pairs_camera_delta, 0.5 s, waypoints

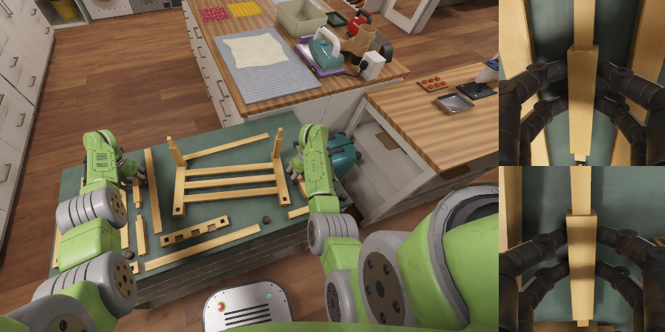R 202 47 902, 0 55 84, 94 -28 18, 21, tips 18 -18 147, 18 18 146, -18 18 146, -18 -19 147. L -455 70 886, 0 55 84, 94 -27 18, 21, tips 19 19 146, 18 -18 145, -18 -18 146, -18 19 147. Base. Camera 800, 0 -55 -84

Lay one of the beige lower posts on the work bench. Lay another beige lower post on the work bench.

R: position x=+0 y=+0 z=+1 rotation rx=-0.1 ry=+0.0 rz=+0.0 grip=+15 thumb thumb_x=+0 thumb_y=-8 thumb_z=+0 index index_x=+0 index_y=+7 index_z=+0 middle middle_x=+0 middle_y=+8 middle_z=+0 ring ring_x=+0 ring_y=-8 ring_z=+0 | L: position x=+0 y=+0 z=+1 rotation rx=-0.1 ry=+0.0 rz=+0.0 grip=+12 thumb thumb_x=+0 thumb_y=+6 thumb_z=+0 index index_x=+0 index_y=-7 index_z=+1 middle middle_x=+0 middle_y=-7 middle_z=+1 ring ring_x=+0 ring_y=+6 ring_z=-1 | base forward=+0 left=+0 turn_left=+0.0
